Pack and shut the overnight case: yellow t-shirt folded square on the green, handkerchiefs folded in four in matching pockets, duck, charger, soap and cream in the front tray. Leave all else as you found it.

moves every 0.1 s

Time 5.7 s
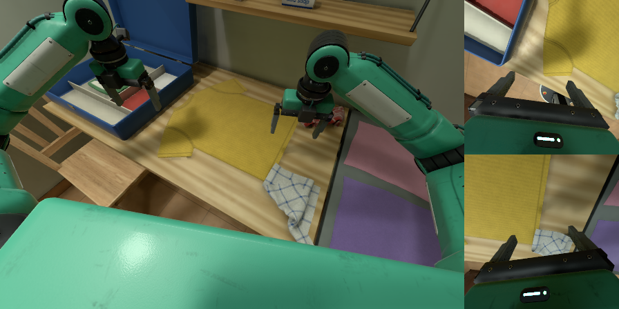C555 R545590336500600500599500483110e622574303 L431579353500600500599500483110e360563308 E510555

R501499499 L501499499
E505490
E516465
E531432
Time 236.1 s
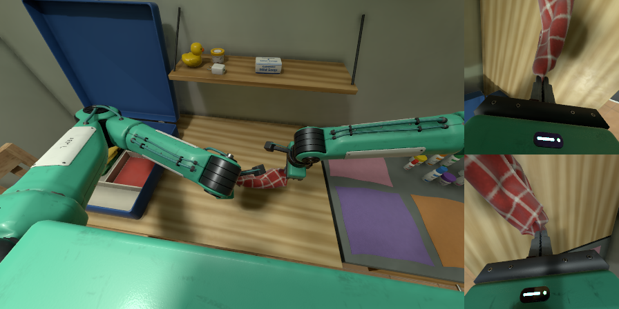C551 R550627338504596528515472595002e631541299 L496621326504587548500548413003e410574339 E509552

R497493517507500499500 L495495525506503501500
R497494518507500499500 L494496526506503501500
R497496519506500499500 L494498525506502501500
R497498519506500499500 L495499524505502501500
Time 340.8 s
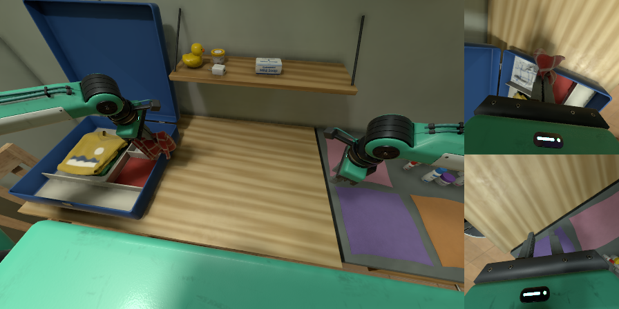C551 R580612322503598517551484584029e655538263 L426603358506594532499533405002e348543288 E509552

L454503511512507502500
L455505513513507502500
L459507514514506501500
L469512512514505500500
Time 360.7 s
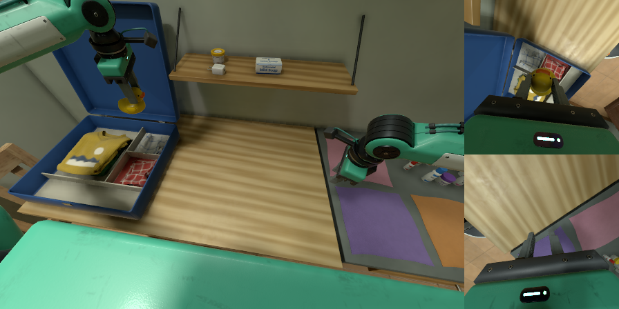C551 R580611322503598517551484584029e655538263 L425570365493599513509513401042e357534302 E509552

L465520477500503501500
L463519478500503501500
L460519478500503500500
L459518479500503500500
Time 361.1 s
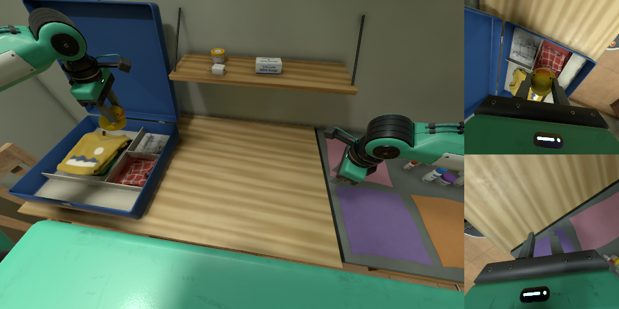C551 R580611322503598517551484585029e655538263 L409579356493599513504514401042e347543284 E509552

L458518479500503500500
L458518480500503500500
L458519480500503500500
L459519482499503501500
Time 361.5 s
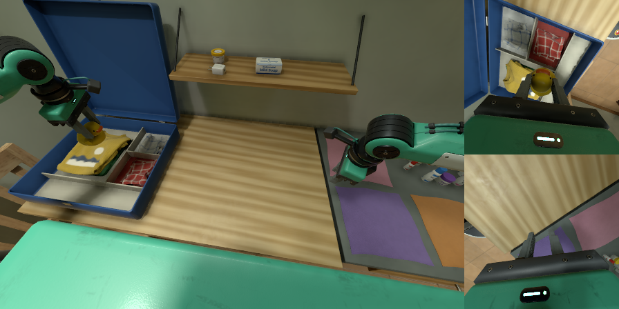C551 R580611322503598517551484584029e655538263 L390588347494599514499514401042e341550265 E509552

L460518483500503501500
L461517485500503500500e497513464
L461517485500502500500
L461517486500502501500
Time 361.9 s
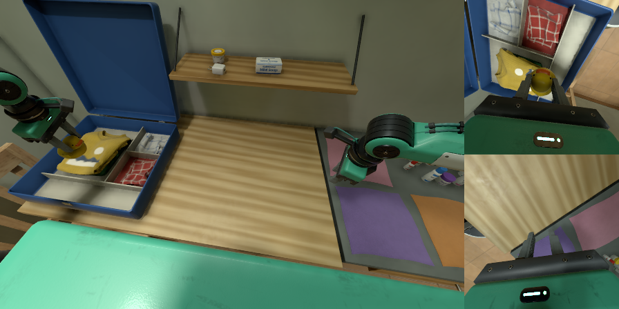C551 R580611322503598517551484585029e655538263 L375595342495599513495513401042e339555249 E509552

L461517486500503501500
L463515488500503500500
L465515490500503500500e501506479
L466515491e502507484
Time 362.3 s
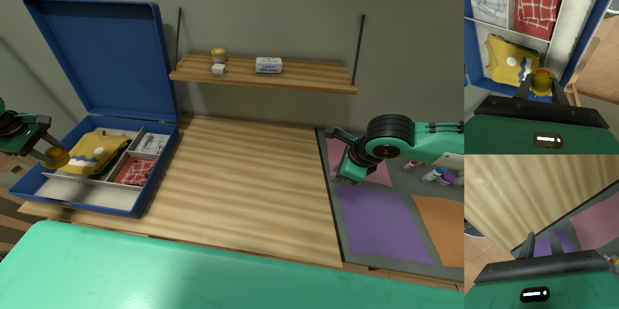C551 R580611322503598517551484584029e655538263 L356603336495599513491513401042e339557238 E509552

L466516491501502501500
L466515492
L466515492500501500500
L467513493500502500500
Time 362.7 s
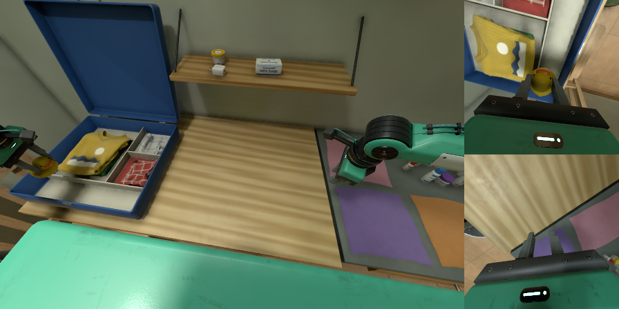C551 R580612323503598517551484584029e655538263 L341612333495599514488513402042e340559232 E509552

L470512493500502501497
L474511494500501501497e500502497
L480509495500501500497e500503499
L489504497500501500497
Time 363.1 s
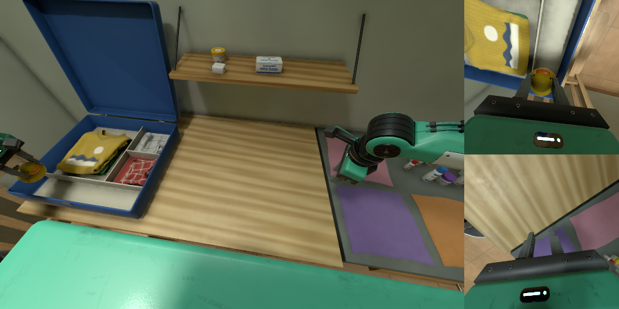C551 R581610322503598517551484585029e655538263 L330616331496599514486513402042e340558231 E509552

L497499498501500501497
L501499498501500501497
L501498499500500500497
L501498500500500500497
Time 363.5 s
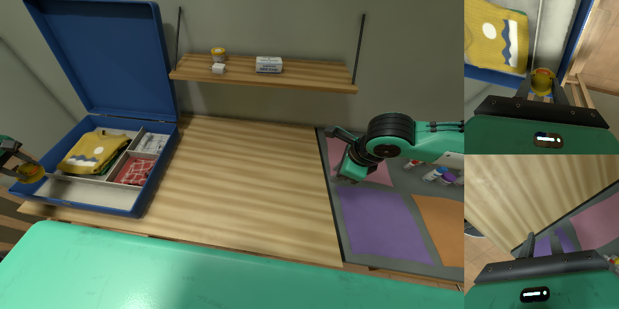C551 R580611323503598517551484584029e655538263 L329616331495599514486513402042e340558230 E509552

L501500499500500500497
L499508499
L497517499
L497523499
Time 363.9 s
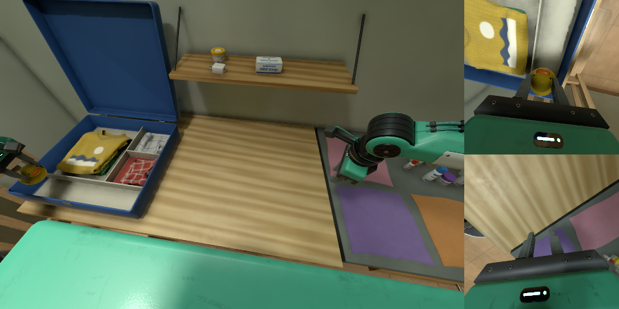C551 R580611323503598517551484584029e655538263 L328620331495599514485513402042e340558231 E509552

L496526499
L497524499e500503504
L498522500
L499518500
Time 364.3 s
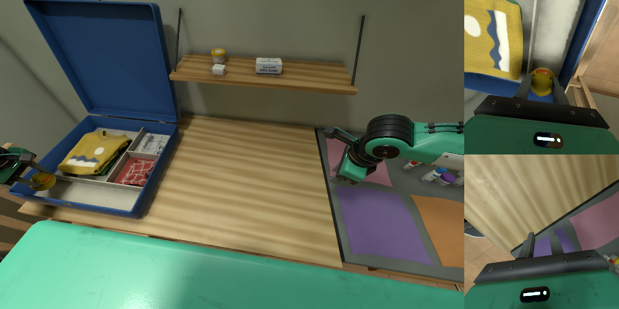C551 R581611323503598517551484584029e655538263 L327632331496599514486513402042e340559233 E509552

L500515499
L500512499
L500511499
L501509499
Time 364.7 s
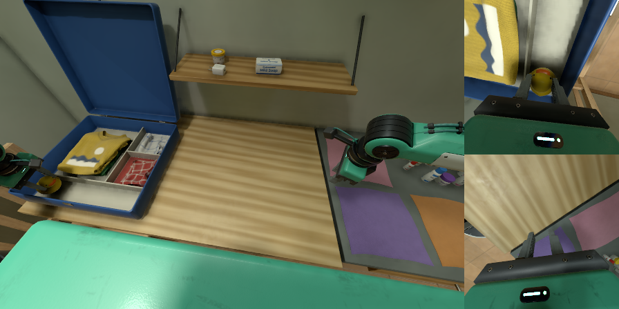C551 R581612323503598517551484584029e655538263 L326639331495599514486513402042e340558235 E509552

L501508499
L501506499500500500497
L501505498
L501502498500500500497
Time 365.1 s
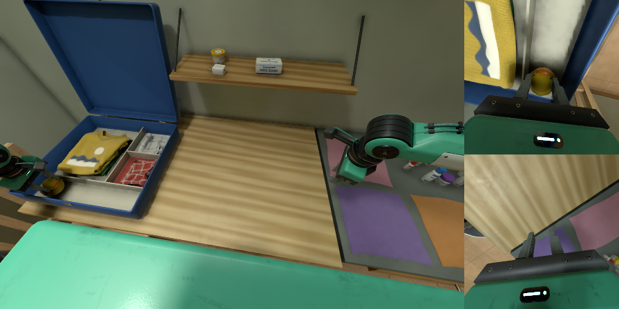C551 R581612322503598517551484584029e655538263 L326642331496599514486513402042e340558236 E509552

hold
L501498499501500500497
L501498499500500500497
hold
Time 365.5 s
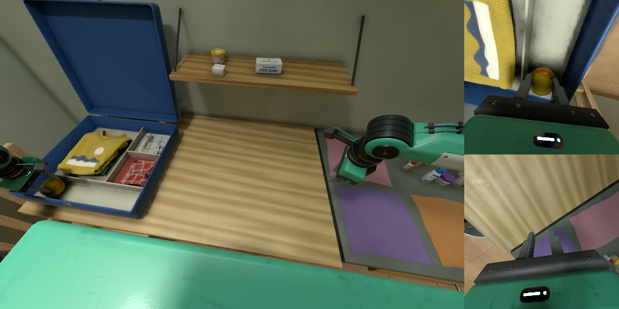C551 R581612323503598517551484584029e655538263 L326643331496599514486513402042e340558236 E509552

L501499500500500500497
L500499499
hold
hold
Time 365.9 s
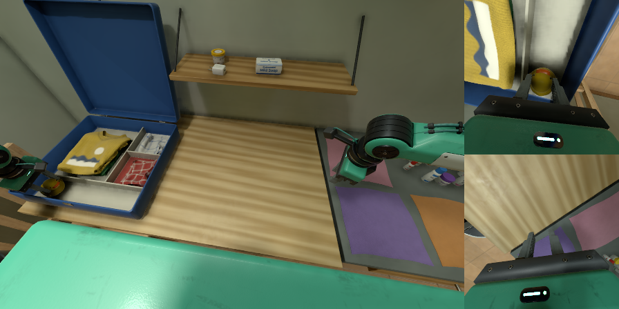C551 R581612322503598517551484584029e655538263 L326643331496599514486513402042e340558236 E509552

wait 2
L502498500
L503498500500500501497
L502498499500500501497
L501498499500500500497
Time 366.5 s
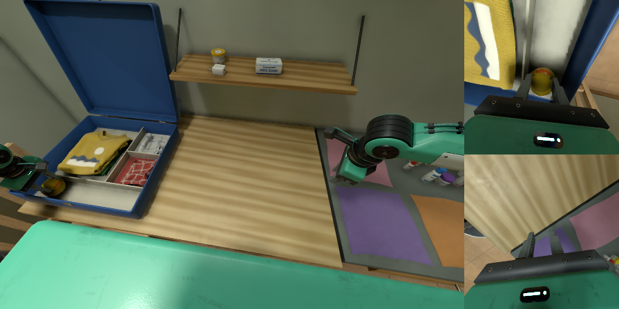C551 R581612322503598517551484584029e655538263 L327643331495599514486513402042e340558236 E509552

hold
L501499499501500500497
L501499499501500500497
hold
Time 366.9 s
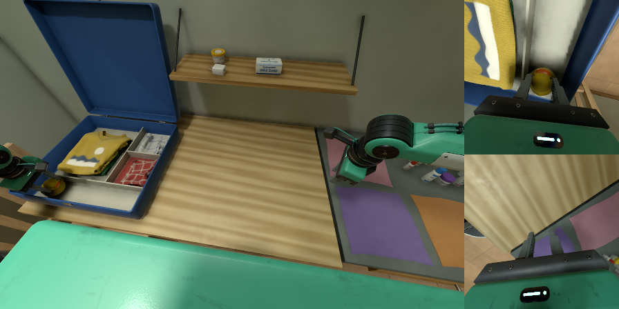C551 R581612322503598517551484584029e655538263 L327643331495599514486514402042e340558236 E509552

hold
L501498499500500500497
L501498499500500500497
L501498499500500500497
L501499499500500500497
L501499499500500500508
hold
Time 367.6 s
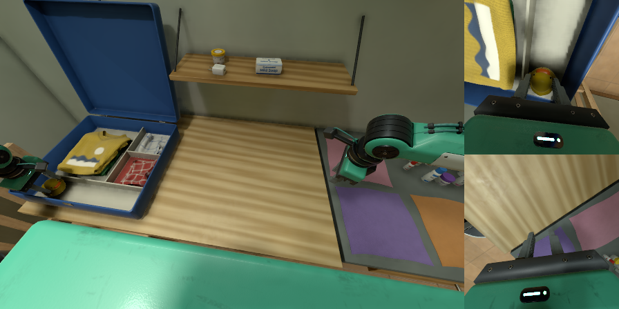C551 R580612323503598517551484584029e655538263 L327643331496599514486513402046e340558236 E509552

hold
hold
L500497499500500500508
L500496498
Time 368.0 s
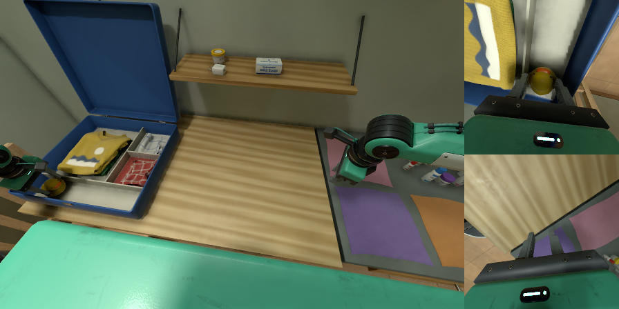C551 R580612322503598517551484584029e655538263 L327642331496599514486513402058e340558236 E509552

L501492498
L502486497e501505494
L502481497
L502477498
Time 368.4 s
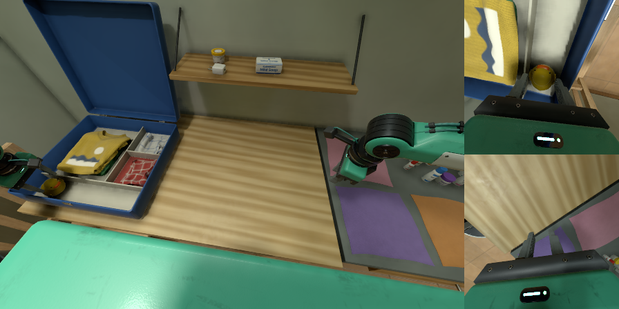C551 R580611322503598517551484584029e655538263 L327636330496599514486513402058e340559233 E509552

L503476499
L505476500
L507475501
L508474501
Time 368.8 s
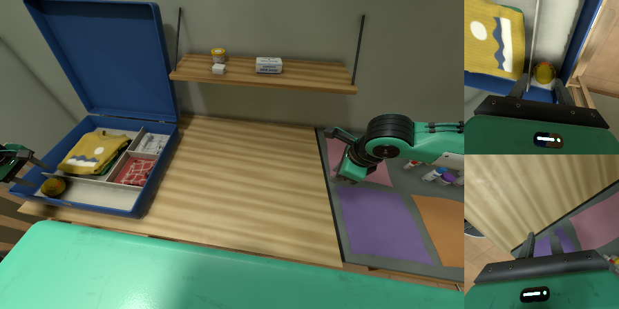C551 R581611323503598517551484584029e655538263 L329625331496599514486513402058e340558231 E509552

L509474501
L508476501e500503502
L506483501
L503492500
